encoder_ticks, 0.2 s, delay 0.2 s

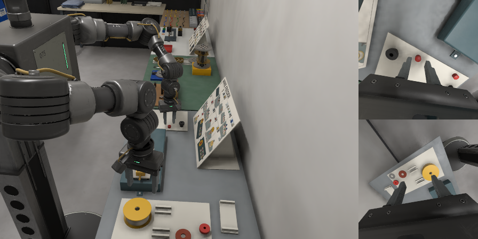R joints 112 41 -119 113 -70 9 -96, 485 -301 1113, 0 0 -100, -97 24 0, 66. L joints 84 42 -122 92 -54 -6 69, 493 361 898, 0 0 -100, -94 -35 0, 34. Torso joints 886. Camera 613 -855 1705, -5 84 -54, 100 8 4
3320,2512,691,3338,1249,2155,958,66,3002,2531,660,3095,1433,1985,2835,34,886

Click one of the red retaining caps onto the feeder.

3322,2512,691,3338,1247,2157,957,66,2977,2518,651,3066,1460,1980,2825,34,884
